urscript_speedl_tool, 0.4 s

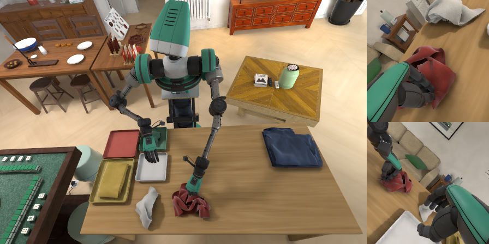R -253 954 485, 9 94 -33, 23 -34 -91, 40, tips 15 19 124, 21 75 125, 4 74 125, -12 75 122, -28 77 109. L -53 1091 332, -1 100 -1, 55 1 83, 0, tips 15 -39 126, 21 -54 127, 4 -54 126, -13 -47 121, -28 -50 109. Base. Camera 1108, -7 79 61, 100 9 0

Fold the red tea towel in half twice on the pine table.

speedl(in_tool([0.000, 0.000, 0.000, 0.00, 0.00, 0.00]), a=5) # right
rq_move(148) # right
set_thumb([0.000, 0.000, 0.000]) # right
set_index([0.000, 0.000, 0.000]) # right
set_middle([0.000, 0.000, 0.000]) # right
set_ring([0.000, 0.000, 0.000]) # right
set_little([0.000, 0.000, 0.000]) # right
speedl(in_tool([0.000, 0.000, 0.000, 0.00, 0.00, 0.00]), a=5) # left
rq_move(255) # left
set_thumb([0.004, -0.044, -0.020]) # left
set_index([-0.001, 0.027, -0.012]) # left
set_middle([0.000, 0.010, -0.006]) # left
set_ring([0.000, 0.000, 0.000]) # left
set_little([0.000, 0.000, 0.000]) # left
set_base([0.000, 0.000, 0.000])
